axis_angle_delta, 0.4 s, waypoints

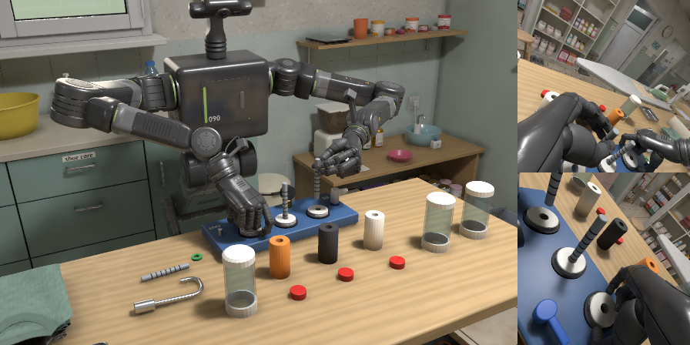R 519 -115 32, 0 0 -100, 88 47 0, 34, tips 15 13 112, 15 79 113, 6 44 65, -10 41 58, -22 40 53. L 511 70 153, 0 -95 -31, -100 0 0, 6, tips 15 -34 124, 23 -56 126, 6 -56 125, -10 -42 56, -22 -41 51. Camera 1400 -473 576, -85 37 -39, 41 91 -3

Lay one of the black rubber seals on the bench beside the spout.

right position: 0.0 -0.1 -0.5; rotation: -0.49 0.83 0.26 0.2; gripper: 1.9; thumb: 0.1 0.5 -0.1; index: 0.0 -0.2 -0.1; middle: 0.0 0.1 0.0; ring: 0.0 0.0 0.0; little: 0.0 0.0 0.0
left position: 0.3 0.3 0.0; rotation: 0.98 0.22 -0.01 1.1; gripper: 0.0; thumb: 0.1 -1.7 -0.6; index: -0.2 0.9 -0.3; middle: 0.0 0.8 -0.3; ring: -0.1 0.0 0.1; little: 0.1 0.1 0.1
